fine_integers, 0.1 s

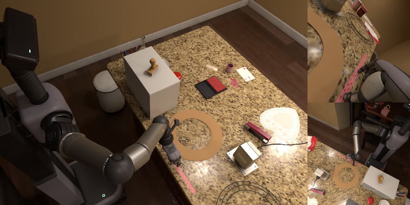R 441 -366 21, 0 -1 -100, 2 -100 1, 37, tips 13 5 104, 13 73 105, 5 36 63, -8 34 55. Camera 166 -666 1026, 29 50 -82, 87 -49 0
44104,-36636,2088,31287,312,-58,3660,1266,543,10424,1266,7299,10526,503,3628,6251,-836,3398,5507

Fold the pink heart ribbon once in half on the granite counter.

44110,-36600,1953,31288,311,-51,3775,1267,448,10410,1270,7372,10519,504,3637,6284,-835,3403,5533
